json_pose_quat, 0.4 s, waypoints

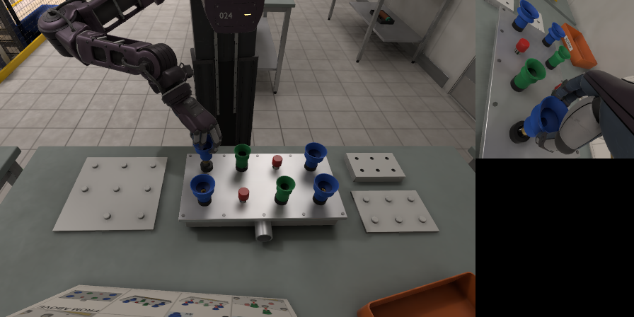R 468 -139 145, 8 0 -100, 70 72 6, 34, tips 12 16 104, 21 63 105, 4 63 106, -8 36 47, -18 36 43. Base. Camera 914 -160 583, -65 15 -74, 19 98 3
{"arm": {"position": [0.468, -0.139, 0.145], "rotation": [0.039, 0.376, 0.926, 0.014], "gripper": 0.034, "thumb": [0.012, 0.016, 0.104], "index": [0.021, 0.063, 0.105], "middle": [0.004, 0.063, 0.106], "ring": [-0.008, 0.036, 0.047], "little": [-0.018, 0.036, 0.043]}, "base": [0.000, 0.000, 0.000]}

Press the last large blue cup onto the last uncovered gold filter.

{"arm": {"position": [0.468, -0.140, 0.135], "gripper": 0.019, "thumb": [0.014, 0.032, 0.101], "index": [0.020, 0.054, 0.104], "middle": [0.004, 0.053, 0.103], "ring": [-0.008, 0.036, 0.048]}}
